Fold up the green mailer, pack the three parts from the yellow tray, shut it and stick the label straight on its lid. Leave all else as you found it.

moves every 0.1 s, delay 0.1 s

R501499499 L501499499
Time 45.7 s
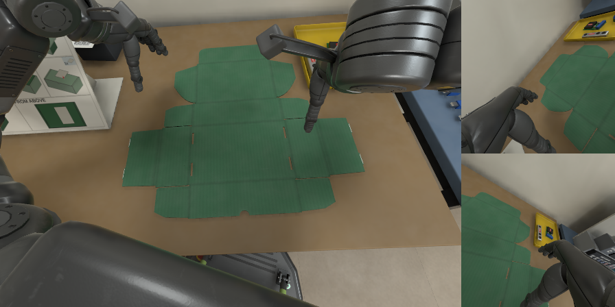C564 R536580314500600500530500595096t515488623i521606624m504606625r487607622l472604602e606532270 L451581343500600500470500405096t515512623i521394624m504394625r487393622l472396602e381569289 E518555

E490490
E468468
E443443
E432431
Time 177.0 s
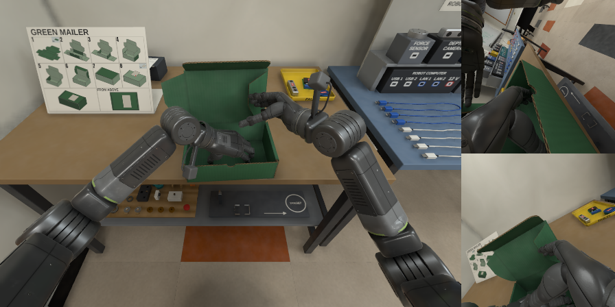C547 R514576356410534526527500596096t515488623i521604625m504606625r488614619l472604602e587610273 L500617351502593535400504497096t515513622i521399625m504394625r488393622l472397603e420597288 E500537

R532499467500490500500r500494502
R536500471500491500500r500494502
R536500475500492500500
R524499485
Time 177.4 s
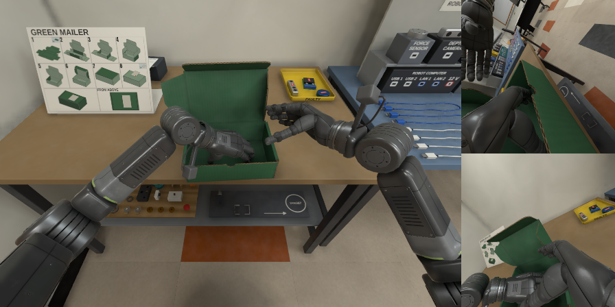C547 R527576343407534515515500599096t515488623i521604625m504606625r488608621l472604602e602608261 L500617351502593535400504497096t515513622i521399625m504394625r488393622l472397603e420597289 E500537

R510499494500497500500
R500499499
hold
hold
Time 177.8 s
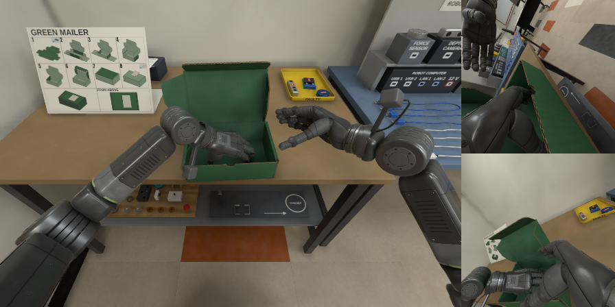C547 R531576340407534511512500599096t515488623i521604625m504606625r488607622l472604602e608606256 L500617351502593535400504497096t515513622i521399625m504394625r488393622l472397603e420597289 E500537

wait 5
Li501510502
hold
hold
hold
L498484495
L498460492498499500500
L496444491497495495500t500500501i501500500
R498499498501499498500 L492449490493491491500t497503501i500489498
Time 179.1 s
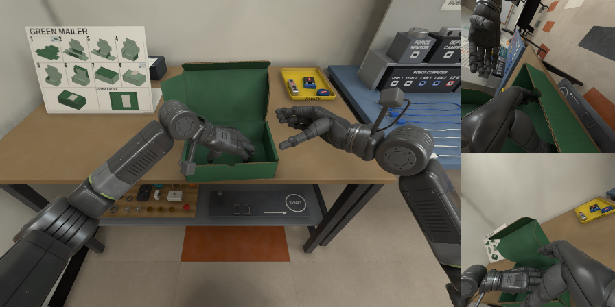C547 R531576340407534511512500599096t515488623i521604625m504606625r488607622l472604602e608606256 L500611349502594534400503497093t518509622i522408627m504394625r488393622l472397603e420594289 E500537

R493502500507493492500 L487465491490487487500i499487497e487495498
R486505504514485486500 L485479495487485484500i499490497
R483507506517481483500 L484489496486484482500
R482507505518480482500 L484490496486483482500
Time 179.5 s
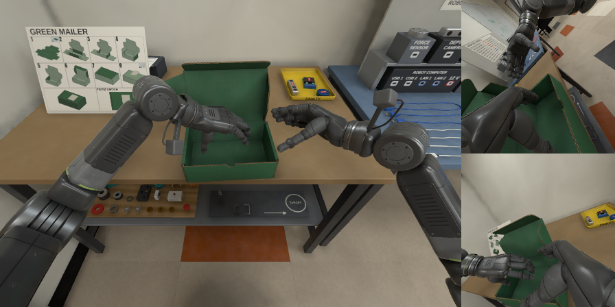C547 R528577340410543505501490599096t515488623i521604625m504606625r488607622l472604602e608604259 L496595346513596523404518479096t516512623i521396625m504394625r488393622l472397603e415591289 E500537

R482507504519480481500 L484490495486483482500i500499500
R482507503519481482500 L484489495486483483500
R481507504519481482500 L484490495486483483500
R481507504518481482500 L484490494487483482500
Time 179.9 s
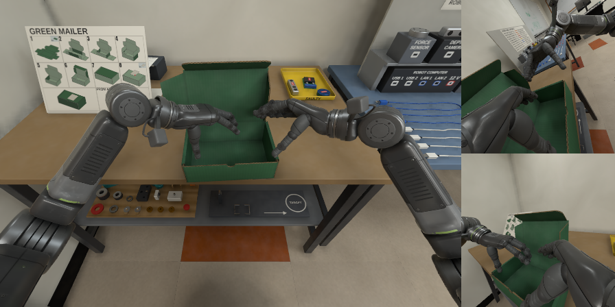C547 R523581342422562496472471592096t515488623i521604625m504606625r488607622l472604602e605600268 L492592344531594511417532456096t516512623i521394624m504394625r488393622l472397603e410597283 E500537

R481507503518480481500 L484491494486483482500
R482508503519480481500 L484491494486483482500
R482508503519481482500 L485490494486483483500
R482508502518481482500 L485491494487483483500
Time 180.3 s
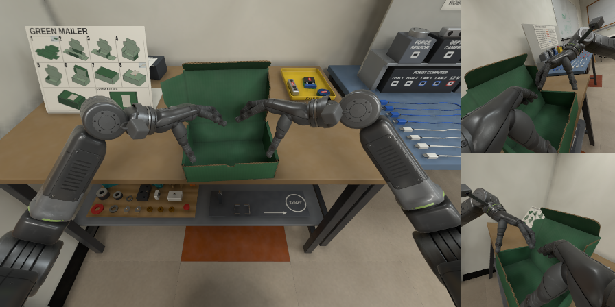C547 R515586344445583496437462567096t515488623i521604625m504606625r488607622l472604602e598595278 L485587342555584502443539428096t516512623i521394624m504394625r488393622l472397603e405603275 E500537

R482508502518481482500 L485491494487484483500
R482508502519480482500 L485491493486484482500
R482509502519480481500 L485491493486483482500
R482509501519480481500 L486491493486483482500
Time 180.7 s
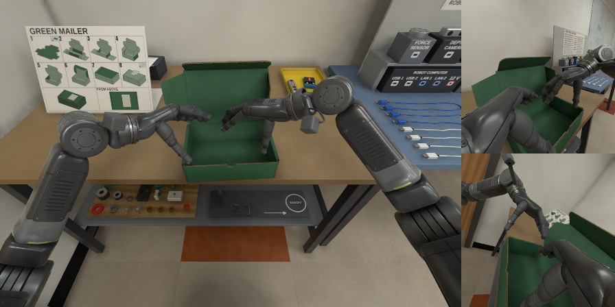C547 R509590346468594507413468537096t515488623i521604625m504606625r488607622l472604602e592589286 L480583339573568503472534410096t516512623i521394624m504394625r488393622l472397603e402608267 E500537

R482509501518481482500 L486491493486483483500
R483511501517482483500 L487491493486483483500
R486523503515485486500 L487491492486483482500
R490536506511489490500 L484491495487485484500
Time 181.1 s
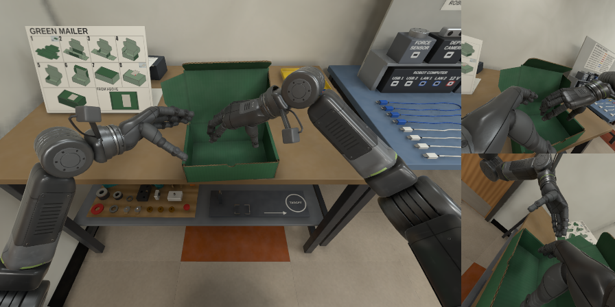C547 R502594348489596525401487505096t515488623i521604625m504606625r488607622l472604602e584584292 L474579337586550511502518402096t516512623i521394624m504394625r488393622l472397603e403614259 E500537

R495548507506494495500 L470492506489490490500
R499550507502498498500 L456494520492497497500
R500543504 L448497531496503502500e481478512
R500531501 L449498538498507503500
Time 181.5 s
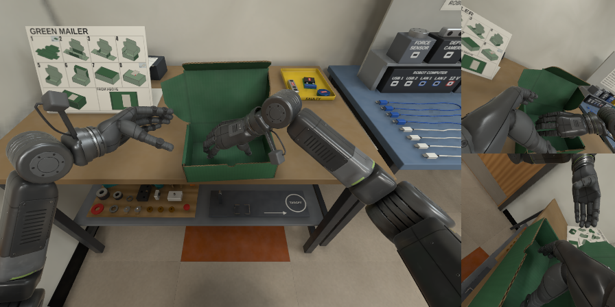C547 R500612351495594534400497493096t515488623i521604625m504606625r488607622l472604602e581589291 L463576340591539517518501402096t516512623i521394624m504394625r488393622l472397603e400614256 E500537

R501516499 L460500547500508499500
Ri500502499 L477503553501507495500
R502511500t503502501i502503499 L510505544501505494500
Rt504502501 L537503526
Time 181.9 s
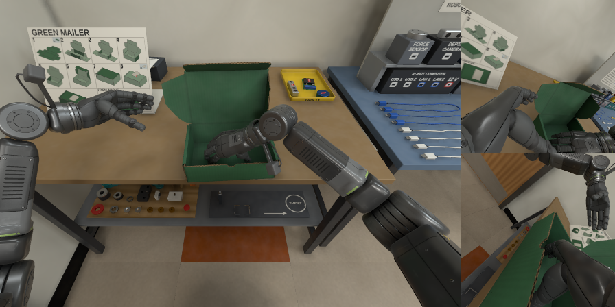C547 R500618352495594535400497494096t512486622i519604625m504606625r488607622l472604602e581593290 L446576359592537507508500400096t516512623i521394624m504394625r488393622l472397603e399605268 E500537

Rt505503502i503504499 L535501499500500499500
Ri504504499 L519499479
Rt506507503i504503499 L510500467i500504502
Rt506507503i505503499 L510500466500501500500m500502501
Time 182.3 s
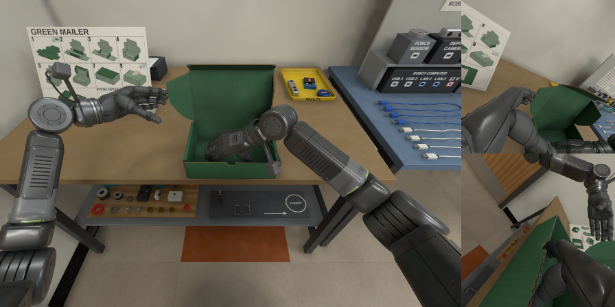C547 R500618352495594535400497494096t512483621i517605624m504606625r488607622l472604602e581592289 L455577363594534506507500400096t516512623i521391623m504392624r488393622l472397603e404607270 E500537

Rt507508503 L512500467500500500500i500508503
Rt508509503i506503499 L515500469500498500500i501507502
Rt508510504i506503499 L521499476500495500500
Rt509511504i507503499 L527498485500493500500
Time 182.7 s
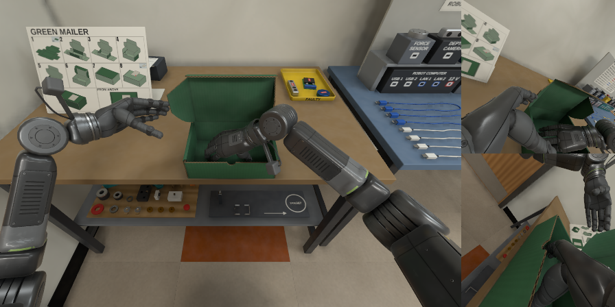C547 R500618352495593535400497494096t512483621i518605624m504606625r488607622l472604602e581592290 L459577349594534508509500400096t515512623i520395625m504394625r488393622l472397603e401612261 E500537

Rt509512504i507503499 L531499497500491500500i501496499e520511503
Rt509512504i508503499 L531499506500489500500i500493498
Rt509512504i508502499 L529499511500489500500
Rt509513504 L527498514500489500500
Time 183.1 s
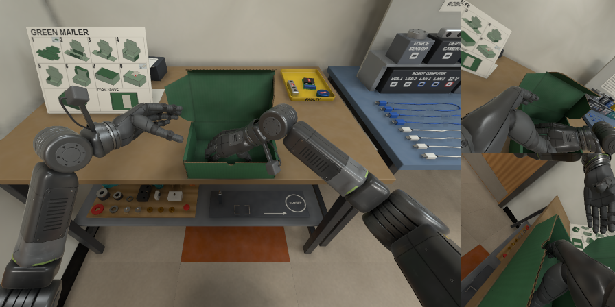C547 R500618353496593535400498494096t513485622i520606624m504606625r488607622l472604602e580592290 L470577347592534520522500402096t516512623i521398625m504394626r488393622l472397603e408616261 E500537

Rt509513504 L525498517500490500500
Rt510514504 L524499519500492500500
L521499522500494500500
Rt510515505i507501500 L519499524500494500500
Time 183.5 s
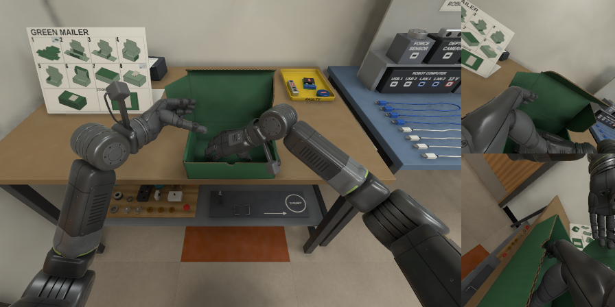C547 R500618353496593536400498495096t514485622i521607624m504606625r488607622l472604602e580592290 L479577353589534532534500406096t516512623i521395624m504394626r488393622l472397603e420618267 E500537

L515499526500494500500
Ri507500500 L510499526500495500500e512492515
Rt510515504 L505499517e502493510
Ri505497500 Li500499500
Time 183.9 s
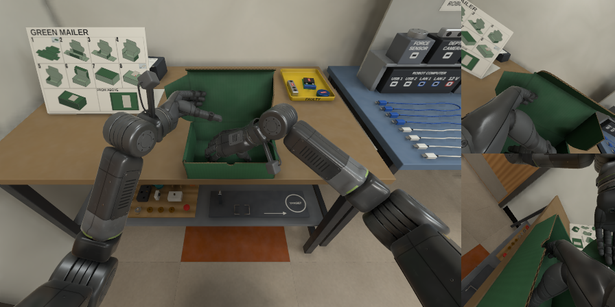C547 R500618353496593536400498494096t514487622i522608623m504606625r488607622l472604602e580592290 L487577364586534538541500409096t516512623i521395624m504394626r488393622l472397603e428616274 E500537

Ri505496501
Lm500499500
Ri504494502 L499499500
Rt511516504i504493503
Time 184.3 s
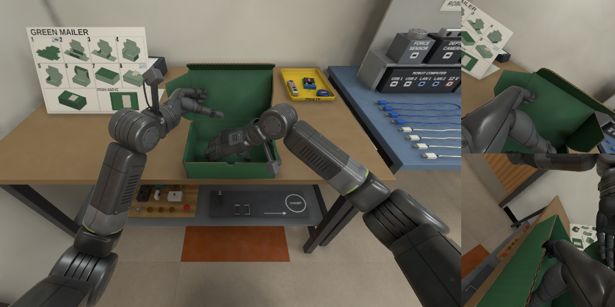C547 R500618353496593536400498494096t514486622i522609622m504606625r488607622l472604602e580592290 L487577367585534540542500409096t516512623i521396625m504395626r488393622l472397603e428615275 E500537

Ri503493503
Rt511517504i503493503 Lm500498499
Ri503492503
Ri503492503
Rt511518505
